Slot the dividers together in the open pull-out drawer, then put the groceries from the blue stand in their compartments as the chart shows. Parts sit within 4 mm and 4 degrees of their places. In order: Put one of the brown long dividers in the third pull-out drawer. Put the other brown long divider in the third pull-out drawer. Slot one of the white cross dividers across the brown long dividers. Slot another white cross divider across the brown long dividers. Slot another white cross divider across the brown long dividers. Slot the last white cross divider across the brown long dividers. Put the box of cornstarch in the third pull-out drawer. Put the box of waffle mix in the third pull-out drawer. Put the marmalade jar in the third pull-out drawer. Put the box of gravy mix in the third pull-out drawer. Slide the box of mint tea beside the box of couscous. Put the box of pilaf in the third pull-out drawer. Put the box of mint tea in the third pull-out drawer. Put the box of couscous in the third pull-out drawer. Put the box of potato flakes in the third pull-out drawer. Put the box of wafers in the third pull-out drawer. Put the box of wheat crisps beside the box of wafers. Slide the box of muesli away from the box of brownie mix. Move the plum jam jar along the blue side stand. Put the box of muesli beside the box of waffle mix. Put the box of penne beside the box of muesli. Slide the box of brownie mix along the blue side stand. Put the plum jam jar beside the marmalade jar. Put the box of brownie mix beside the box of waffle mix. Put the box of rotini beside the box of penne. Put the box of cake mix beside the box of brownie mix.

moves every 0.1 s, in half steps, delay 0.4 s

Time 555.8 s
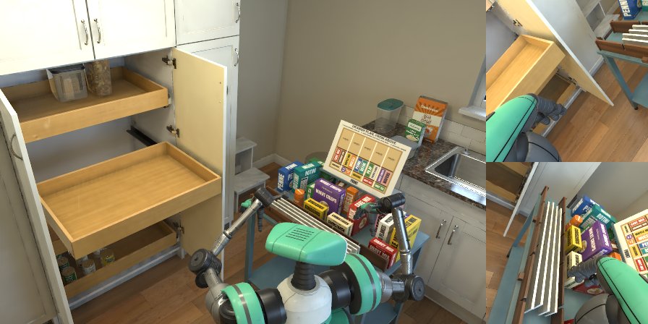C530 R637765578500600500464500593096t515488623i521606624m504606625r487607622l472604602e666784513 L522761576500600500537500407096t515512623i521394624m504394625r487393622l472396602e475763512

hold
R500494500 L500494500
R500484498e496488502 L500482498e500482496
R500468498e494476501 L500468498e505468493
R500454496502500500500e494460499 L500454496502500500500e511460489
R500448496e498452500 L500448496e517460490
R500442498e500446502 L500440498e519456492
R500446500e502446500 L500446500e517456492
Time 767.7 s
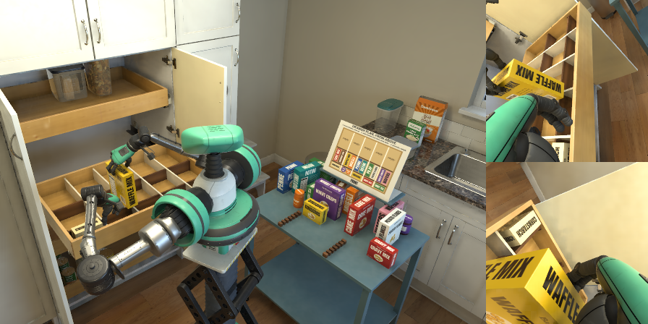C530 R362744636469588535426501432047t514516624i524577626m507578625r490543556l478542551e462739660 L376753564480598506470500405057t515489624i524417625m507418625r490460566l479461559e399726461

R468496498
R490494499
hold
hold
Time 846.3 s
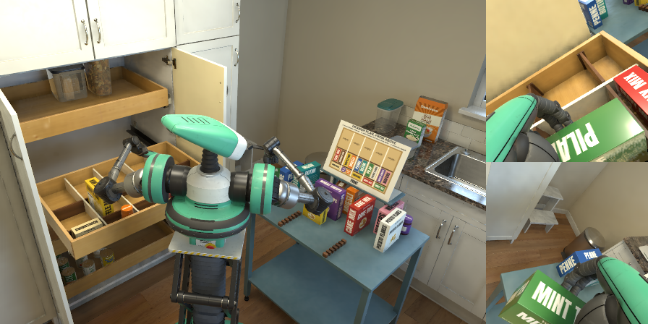C530 R538758673500600500512500599043t515518624i523576625m506576625r490543556l478542551e588744592 L396778691510599489426500432046t515486625i524425625m507425626r490457556l478459551e363747602

hold
Lt500501500i500498500m500498500
Lt500501500i500498500m500498500
Lt500504499i500494500m500495500r500501501l500501501
Lt500506499i500491500m500491500r500501502
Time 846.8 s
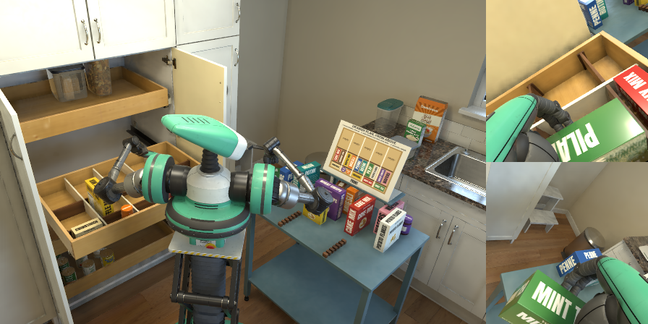C530 R538758673500600500512500599043t515518624i523576625m506576625r490543556l478542551e588744592 L396778691510599489426500432050t515488625i524424626m507424626r490457556l478459551e363747602

Lt500503500i500494500m500494500r500502506l500501504
Lt500499501i499498500r500501504
Lr500501506l501501506
L500500500t500498500r500501505l501500503
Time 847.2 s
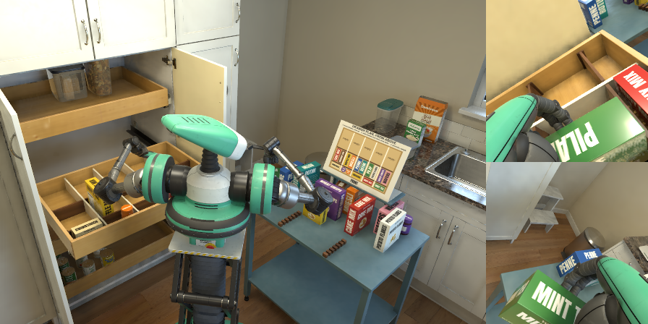C530 R538758673500600500512500599043t515518624i523576625m506576625r490543556l478542551e589745592 L396778691510599489426500432055t515491625i524420626m507421626r490457556l478459551e363748601

Ll500500503
Ll500500502
Lt500499500r500500501
hold
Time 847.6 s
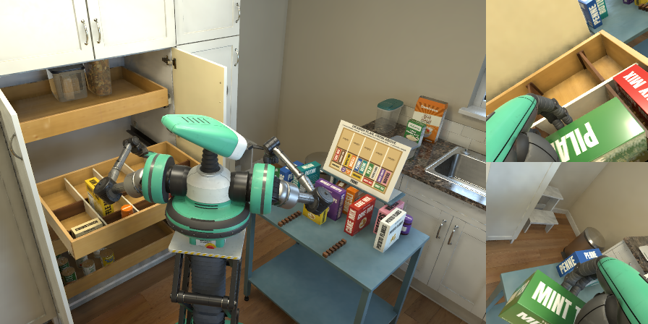C530 R538758673500600500512500599043t515518624i523576625m506576625r490543556l478542551e589744592 L396778691510599489426500432063t515493625i524415626m507415626r490459561l478460555e363748601

R498498500500498500500 L500496500
R492498501500490500500 L500478500l501501501
R486500500500480500500 L502456498
R480500502500472500500 L511434493502504502500l501500500
R476500501500466500500 L526428487506510503500
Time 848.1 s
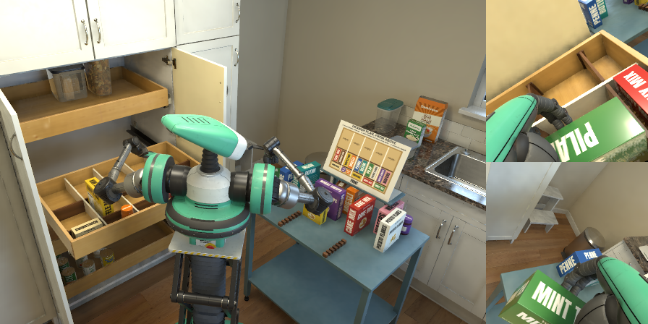C530 R538758673500600500512500599043t515518624i523576625m506576625r490543556l478542551e588744592 L396779691510599489426500432062t515491625i523415626m507415626r490460566l478460559e363748602

R471498503500462500500 L551442474510520503500
R471500503500460500500 L571466462513528506500
R471500503500462500500 L582480455515532506500
R472498501500462502500 L584482453515534506500
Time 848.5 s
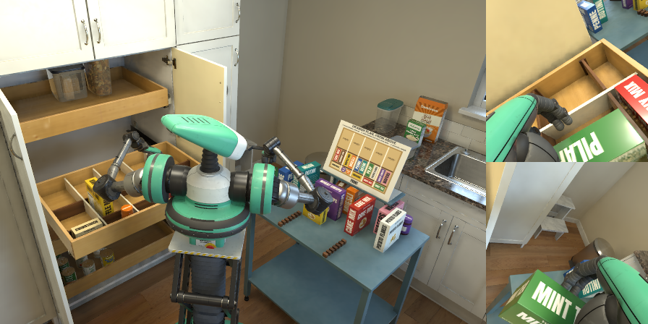C530 R534758673500600500496500600043t515518624i523576625m506576625r490543556l478542551e588745592 L397769691509599489425500434062t515491625i523415626m507415626r490460566l479461560e362745603

R472498501500462502500 L584482453515534506500
R473500503500464500500 L584480455515534506500
R478500501500470500500 L584480455515532506500
R484500502500478500500 L584482455515532506500
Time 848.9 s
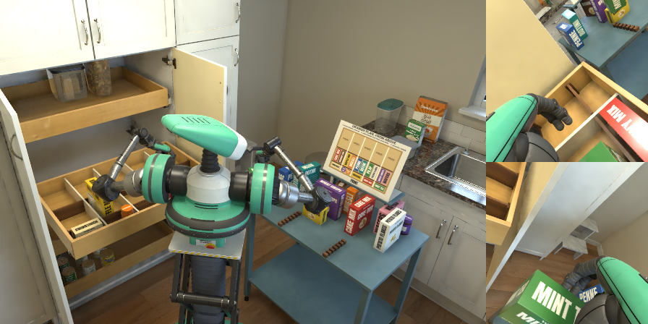C530 R529759674501600500470501595043t515518624i523576625m506576625r490543556l478542551e588745593 L411762683504600499414503449062t515491625i523415626m507415626r490460566l479461559e361745602

R492498501 L582482455515532506500
L576482456513532506500
R500498498502500502500 L562484465512526503500
L547488475508518503500
